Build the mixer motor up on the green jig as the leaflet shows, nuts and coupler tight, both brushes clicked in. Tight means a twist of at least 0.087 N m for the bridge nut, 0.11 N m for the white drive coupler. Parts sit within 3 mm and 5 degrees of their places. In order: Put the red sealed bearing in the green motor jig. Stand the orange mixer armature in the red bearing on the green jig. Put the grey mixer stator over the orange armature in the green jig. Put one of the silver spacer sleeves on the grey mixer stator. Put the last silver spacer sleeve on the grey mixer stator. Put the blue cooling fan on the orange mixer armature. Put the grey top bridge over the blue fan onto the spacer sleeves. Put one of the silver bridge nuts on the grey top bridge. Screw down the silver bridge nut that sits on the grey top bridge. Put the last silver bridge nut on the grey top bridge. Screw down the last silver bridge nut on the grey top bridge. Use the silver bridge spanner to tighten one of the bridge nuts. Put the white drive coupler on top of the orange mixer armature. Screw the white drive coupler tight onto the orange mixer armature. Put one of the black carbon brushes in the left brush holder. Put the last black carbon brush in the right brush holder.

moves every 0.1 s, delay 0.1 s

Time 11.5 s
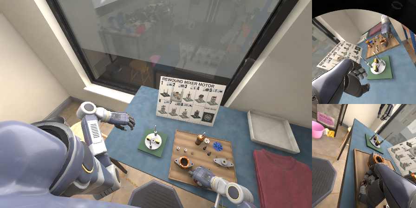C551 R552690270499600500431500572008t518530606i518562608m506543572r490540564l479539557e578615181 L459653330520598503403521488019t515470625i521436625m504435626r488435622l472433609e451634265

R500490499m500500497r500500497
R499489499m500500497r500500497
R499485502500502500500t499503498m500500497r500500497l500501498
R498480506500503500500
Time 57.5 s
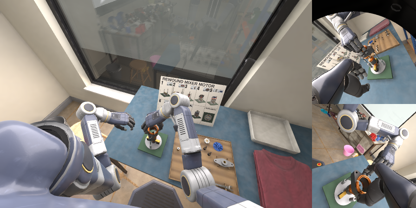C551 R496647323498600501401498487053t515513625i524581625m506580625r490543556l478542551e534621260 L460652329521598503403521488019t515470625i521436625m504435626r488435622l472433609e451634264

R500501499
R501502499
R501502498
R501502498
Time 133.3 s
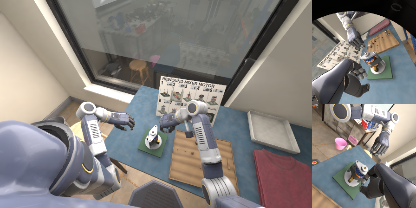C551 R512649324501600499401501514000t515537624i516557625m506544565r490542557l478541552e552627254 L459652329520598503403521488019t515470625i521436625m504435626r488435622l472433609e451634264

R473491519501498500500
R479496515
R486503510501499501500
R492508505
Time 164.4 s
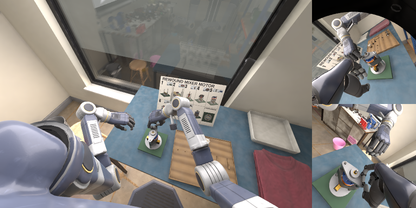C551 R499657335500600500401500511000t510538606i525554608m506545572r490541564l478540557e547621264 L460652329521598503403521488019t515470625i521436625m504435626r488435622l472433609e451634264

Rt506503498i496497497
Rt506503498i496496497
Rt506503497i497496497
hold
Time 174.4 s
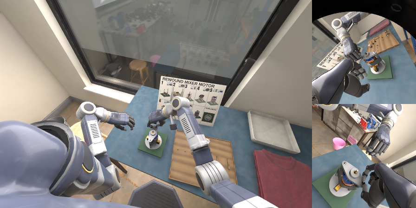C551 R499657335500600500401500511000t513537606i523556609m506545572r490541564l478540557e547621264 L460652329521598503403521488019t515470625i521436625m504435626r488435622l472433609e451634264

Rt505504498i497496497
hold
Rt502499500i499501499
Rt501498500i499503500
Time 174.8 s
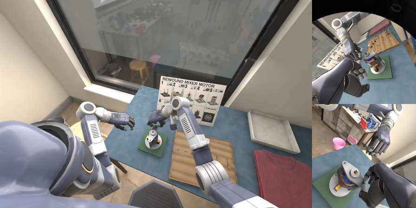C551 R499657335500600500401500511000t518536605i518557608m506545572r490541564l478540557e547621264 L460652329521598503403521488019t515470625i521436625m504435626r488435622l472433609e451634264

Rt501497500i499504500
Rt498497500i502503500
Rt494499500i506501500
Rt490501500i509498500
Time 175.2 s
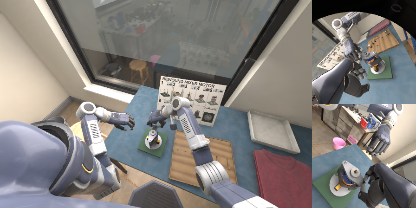C551 R499658335500600500401500511004t518534605i519561608m506545572r490541564l478540557e547621264 L460652329521598503403521488019t515470625i521436625m504435626r488435622l472433609e451634264

Rt490502500i508496500
Rt494503500i503495500
Rt500505500i499494499
Rt505507499i496493498
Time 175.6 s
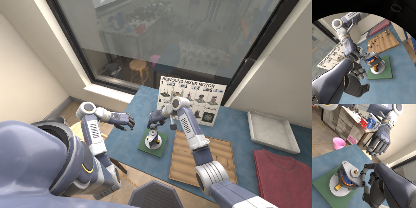C551 R499658335500600500401500511000t507536605i527557608m506545572r490541564l478540557e547621264 L459652329521598503403521488019t515470625i521436625m504435626r488435622l472433609e451634264

Rt506506499i496494498
hold
Rt505503499i497496498
Rt505503498i497496497
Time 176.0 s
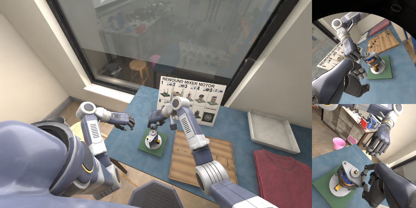C551 R499657335500600500401500511000t510539606i525555609m506545572r490541564l478540557e547621264 L460652329521598503403521488019t515470625i521436625m504435626r488435622l472433609e451634264

Rt505503498i496496497
Rt506503497i496496497
Rt506503497i496496497
Rt506504497
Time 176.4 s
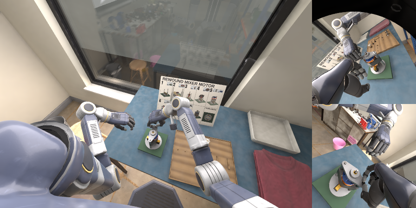C551 R499657335500600500401500511000t514537606i521556609m506545572r490541564l478540557e547621264 L460652329521598503403521488019t515470625i521436625m504435626r488435622l472433609e451634264

hold
Rt502499500i499500499
Rt502498499i499502499
Rt502497499i499505499
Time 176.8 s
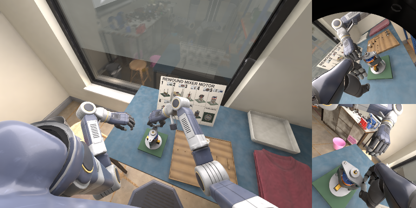C551 R499658335500600500401500511000t518536605i519557608m506545572r490541564l478540557e547621264 L460652329521598503403521488019t515470625i521436625m504435626r488435622l472433609e451634264

Rt499497500i500504500
Rt495498500i504502500
Rt490500501i508498500
Rt489502500i509496500
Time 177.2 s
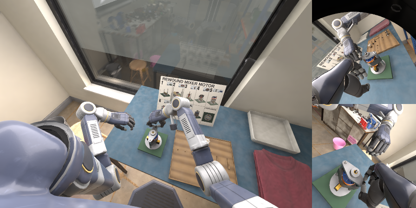C551 R499658335500600500401500511005t516533605i520561608m506545572r490541564l478540557e547621264 L459652329521598503403521488019t515470625i521436625m504435626r488435622l472433609e451634264

Rt493503500i506495500
Rt499505499i501495499
Rt504507499i497493498
Rt505507499i495493498
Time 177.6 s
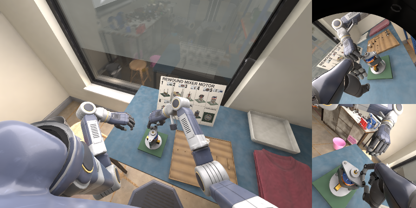C551 R499658335500600500401500511000t508537605i527555608m506545572r490541564l478540557e547621264 L459652329521598503403521488019t515470625i521436625m504435626r488435622l472433609e451634264

Rt505504500
Ri497496498
Rt505503498i497496497
Rt506503498i497496497
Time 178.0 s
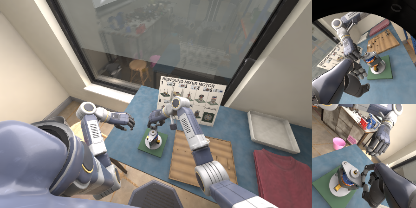C551 R499657335500600500401500511000t510538606i525554609m506545572r490541564l478540557e547621264 L460652330521598503403521488019t515470625i521436625m504435626r488435622l472433609e451634264

Rt506503497i496497497
Rt506503497i496496497
Rt505504497i496496497
Rt505504498
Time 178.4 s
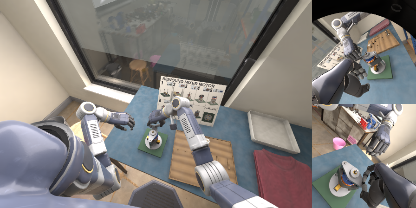C551 R499657335500600500401500511000t515537605i521557608m506545572r490541564l478540557e547621264 L460652329521598503403521488019t515470625i521436625m504435626r488435622l472433609e451634264

hold
Rt503499500i500501500
Rt502497499i500504500
Rt501497499i500505500
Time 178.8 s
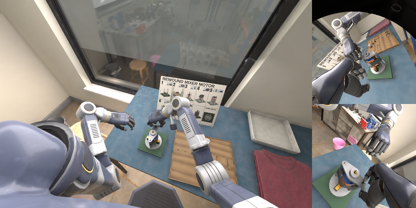C551 R499657335500600500401500511000t518536606i519557608m506545572r490541564l478540557e547621264 L460652329521598503403521488019t515470625i521436625m504435626r488435622l472433609e451634264

Rt496498500i502503500
Rt492500501i506500500
Rt489501501i509497500
Rt491502500i508496500
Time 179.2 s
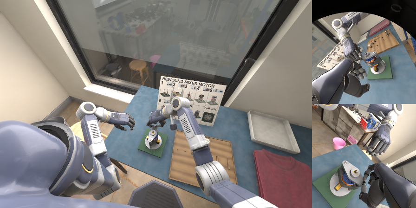C551 R499658335500600500401500511004t514534605i522561608m506545572r490541564l478540557e547621264 L459652329521598503403521488019t515470625i521436625m504435626r488435622l472433609e451634264

Rt496504499i503495499
Rt502506499i498494499
Rt505507499i495493498
Rt506505499
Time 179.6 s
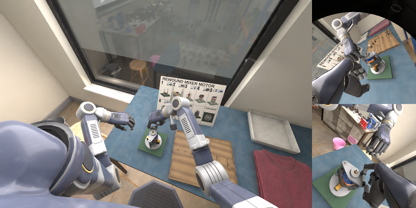C551 R499658335500600500401500511000t509539605i526554607m506545572r490541564l478540557e547621264 L459652329521598503403521488019t515470625i521436625m504435626r488435622l472433609e451634264

hold
Rt505503498
Rt505503498i497496497
Rt505503498i496496497
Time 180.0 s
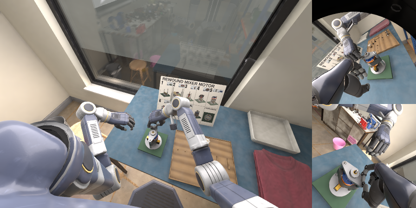C551 R499657335500600500401500511000t511538606i525555609m506545572r490541564l478540557e547621264 L460652329521598503403521488019t515470625i521436625m504435626r488435622l472433609e451634264

Rt506503498i496496497
Rt506503497i496496497
hold
Rt504504497
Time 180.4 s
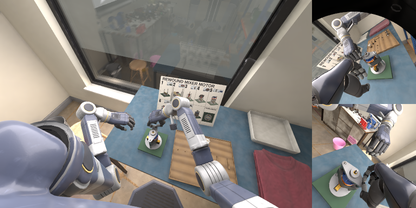C551 R499657335500600500401500511000t516537606i520557609m506545572r490541564l478540557e547621264 L460652329521598503403521488019t515470625i521436625m504435626r488435622l472433609e451634264

Rt502499500i499500500
Rt502498500i499503500
Rt502497500i499505500
Rt499497500i501504500
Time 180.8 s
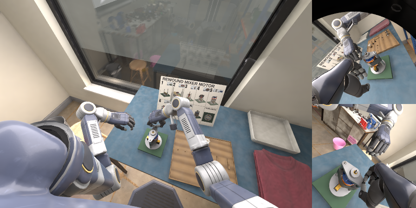C551 R499658335500600500401500511001t518535605i518558608m506545572r490541564l478540557e547621264 L460652329521598503403521488019t515470625i521436625m504435626r488435622l472433609e451634264

Rt494499500i505501500
Rt490501500i509498500
Rt489502500i508496499
Rt494503500i505495499
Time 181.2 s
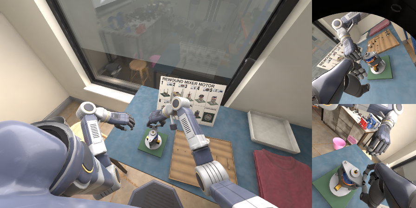C551 R499658335500600500401500511003t512534605i525560608m506545572r490541564l478540557e547621264 L459652329521598503403521488019t515470625i521436625m504435626r488435622l472433609e451634264

Rt500505500i500494499
Rt504507499i496493499
Rt505507498i495493498
Rt505503499i497496498
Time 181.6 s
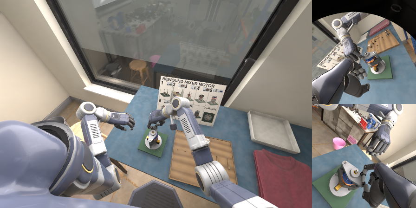C551 R499658335500600500401500511000t509539605i526554608m506545572r490541564l478540557e547621264 L459652329521598503403521488019t515470625i521436625m504435626r488435622l472433609e451634264

hold
Rt505503498i497496497
Rt505503498i496497497
Rt506503497i496497497
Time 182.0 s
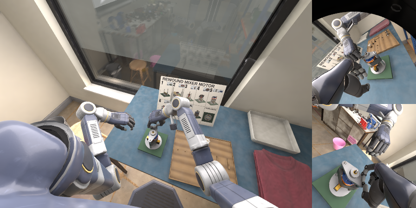C551 R499657335500600500401500511000t512538606i525555609m506545572r490541564l478540557e547621264 L460652329521598503403521488019t515470625i521436625m504435626r488435622l472433609e451634264

Rt506503497i496496497
Rt505504497
Rt504504498
Rt504504498
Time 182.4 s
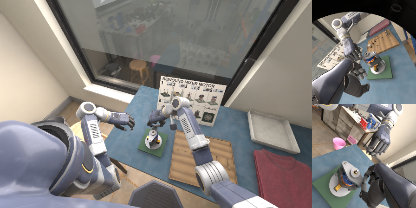C551 R499658335500600500401500511000t516536605i519557608m506545572r490541564l478540557e547621264 L460652329521598503403521488019t515470625i521436625m504435626r488435622l472433609e451634264

Rt502498500i499502500
Rt502497499i499505499
Rt500497500
Rt496498500i503503500
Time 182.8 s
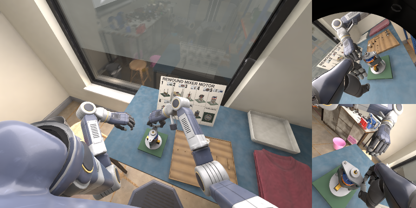C551 R499658335500600500401500511002t519535605i519560608m506545572r490541564l478540557e547621264 L460652329521598503403521488019t515470625i521436625m504435626r488435622l472433609e451634264

Rt491500500i507499500
Rt489502500i509496500
Rt491503500i506495500
Rt497504500i502495500
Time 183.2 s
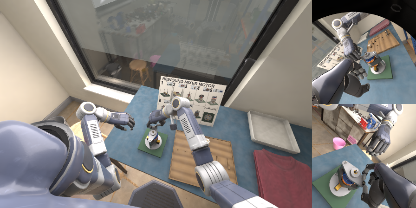C551 R499658335500600500401500511002t509535605i526559608m506545572r490541564l478540557e547621264 L459652329521598503403521488019t515470625i521436625m504435626r488435622l472433609e451634264

Rt503506499i498494499
Rt506507499i496493498
Rt505504499
Rt505503499i497496498
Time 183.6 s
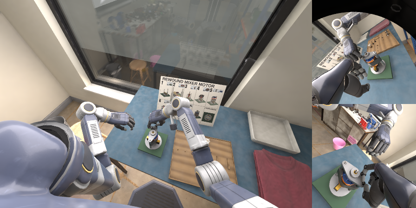C551 R499658335500600500401500511000t509539605i526554608m506545572r490541564l478540557e547621264 L459652329521598503403521488019t515470625i521436625m504435626r488435622l472433609e451634264

Ri496496498
Rt506502498i496497497
Rt506503498i496497497
Rt506503498i497496497
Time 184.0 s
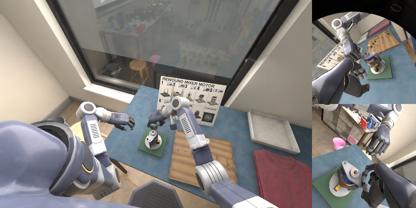C551 R499657335500600500401500511000t512537606i523556609m506545572r490541564l478540557e547621264 L460652329521598503403521488019t515470625i521436625m504435626r488435622l472433609e451634264

Rt505504497i497496497
Rt505504497
hold
R501500499t502499500i499500500
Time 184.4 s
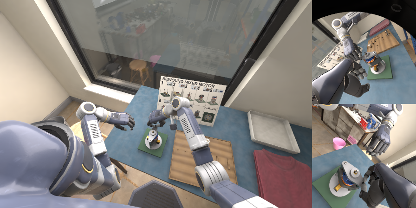C551 R499658335500600500401500511000t517536606i519557608m506545572r490541564l478540557e547621264 L460652329521598503403521488019t515470625i521436625m504435626r488435622l472433609e451634264

Rt502498500i499503500
Rt501497500i499505500
Rt498497500i501504500
Rt493499500i506501500
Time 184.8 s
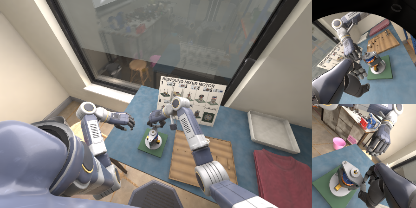C551 R499658335500600500401500511003t519534605i518560608m506545572r490541564l478540557e547621264 L460652329521598503403521488019t515470625i521436625m504435626r488435622l472433609e451634264

Rt490501500i509497500
Rt490503500i508496500
Rt495503500i504495500
Rt500505499i499494498
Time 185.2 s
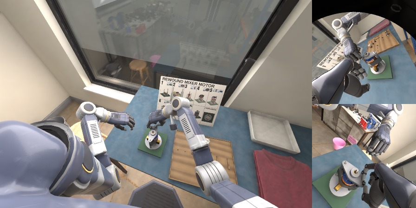C551 R499658335500600500401500511001t508535605i528558608m506545572r490541564l478540557e547621264 L459652329521598503403521488019t515470625i521436625m504435626r488435622l472433609e451634264

Rt505507499i496493498
Rt506505499i496494498
hold
Ri497496498
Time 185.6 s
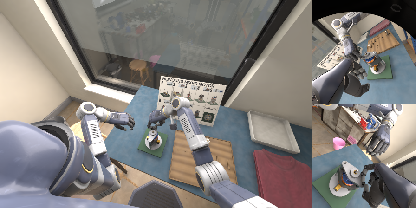C551 R499657335500600500401500511000t510539606i526554608m506545572r490541564l478540557e547621264 L459652329521598503403521488019t515470625i521436625m504435626r488435622l472433609e451634264

Rt505503498i496497497
Rt506503498
Ri496497497
Rt506503497i497496497
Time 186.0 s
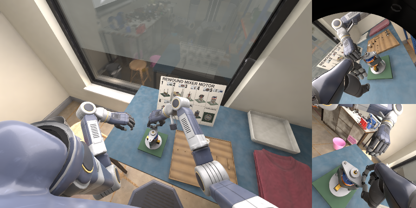C551 R499658335500600500401500511000t513537606i523556608m506545572r490541564l478540557e547621264 L460652329521598503403521488019t515470625i521436625m504435626r488435622l472433609e451634264

Ri497496497
Rt505504497
Rt502499500i498500500
Rt502498500i499502500
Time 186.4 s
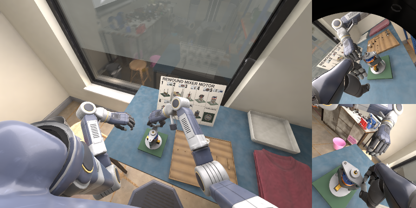C551 R499658335500600500401500511000t517536605i519557608m506545572r490541564l478540557e547621264 L460652329521598503403521488019t515470625i521436625m504435626r488435622l472433609e451634264

Rt501497499i499505500
Rt499497500i500504500
Rt495499500i504502500
Rt491501500i508498500
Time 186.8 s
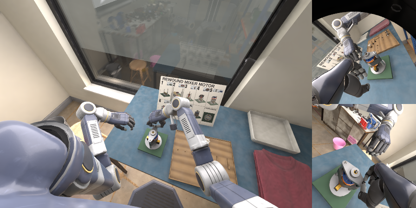C551 R499658335500600500401500511004t518533605i518561608m506545572r490541564l478540557e547621264 L460652329521598503403521488019t515470625i521436625m504435626r488435622l472433609e451634264

Rt489502500i509496500
Rt493503500i506495500
Rt498504500i501495499
Rt504506499i497494498
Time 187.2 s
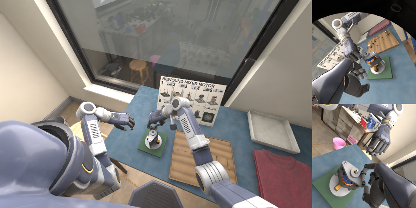C551 R499658335500600500401500511000t507536605i528557608m506545572r490541564l478540557e547621264 L459652329521598503403521488019t515470625i521436625m504435626r488435622l472433609e451634264

Rt505507499i495493498
Rt505504499
Rt505503499i497496498
hold
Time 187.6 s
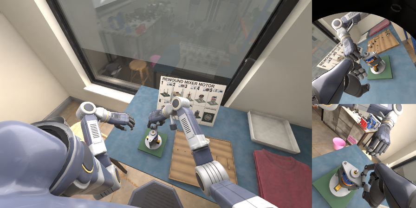C551 R499657335500600500401500511000t509539606i525554609m506545572r490541564l478540557e547621264 L459652330521598503403521488019t515470625i521436625m504435626r488435622l472433609e451634264

Rt506503498i497497497
Rt506503497i496497497
Rt506503497i496496497
Rt505503497i496496497
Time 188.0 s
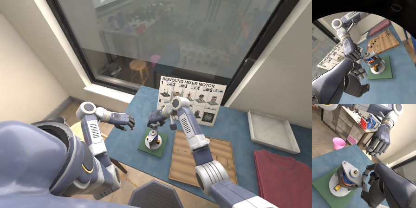C551 R499658335500600500401500511000t514537606i522556608m506545572r490541564l478540557e547621264 L460652329521598503403521488019t515470625i521436625m504435626r488435622l472433609e451634264

Rt505504498
hold
Rt502499500i500501500
Rt502498499i500504500
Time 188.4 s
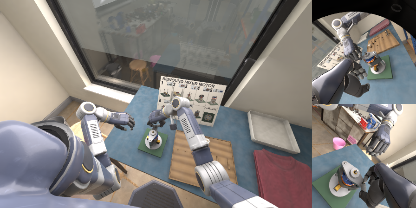C551 R499658335500600500401500511000t518536606i518557608m506545572r490541564l478540557e547621264 L460652329521598503403521488019t515470625i521436625m504435626r488435622l472433609e451634264

Rt501497499i500505500
Rt497498500i502504500
Rt492499500i506500500
Rt489501500i509497500
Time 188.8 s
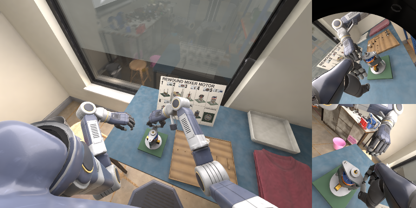C551 R499658335500600500401500511004t517534605i520561608m506545572r490541564l478540557e547621264 L459652329521598503403521488019t515470625i521436625m504435626r488435622l472433609e451634264

Rt490502500i507496500
Rt496504500i503495500
Rt501506500i498493499
Rt505507499i496492498
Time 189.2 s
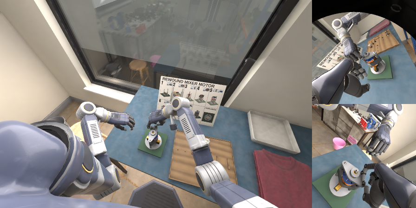C551 R499658335500600500401500511000t507536605i528557608m506545572r490541564l478540557e547621264 L459652329521598503403521488019t515470625i521436625m504435626r488435622l472433609e451634264

Rt506505499
Ri497496498
hold
Rt505502498i496497497
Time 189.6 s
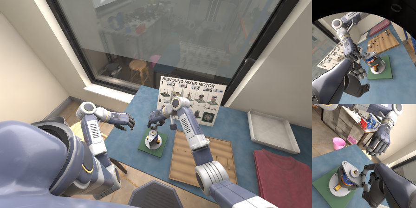C551 R499658335500600500401500511000t510539606i526554608m506545572r490541564l478540557e547621264 L460652329521598503403521488019t515470625i521436625m504435626r488435622l472433609e451634264

Rt506503498i496497497
Rt507503498i496497497
Rt506503497i496496497
Rt505504497
